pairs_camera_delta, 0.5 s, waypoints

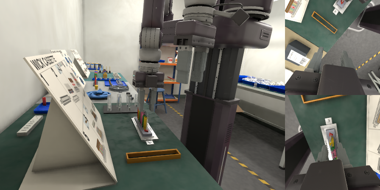R 13 42 582, -6 97 24, -97 0 -26, 27. L 116 -43 417, -6 97 24, 76 -11 64, 50. Base. Camera 284, 6 -97 -24

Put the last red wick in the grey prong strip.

R: position x=-127 y=-62 z=+127 rotation rx=+1.1 ry=-7.2 rz=-2.0 grip=-4 | L: position x=+0 y=+0 z=+1 rotation rx=-0.1 ry=+0.0 rz=+0.0 | base forward=+0 left=+0 turn_left=+0.0
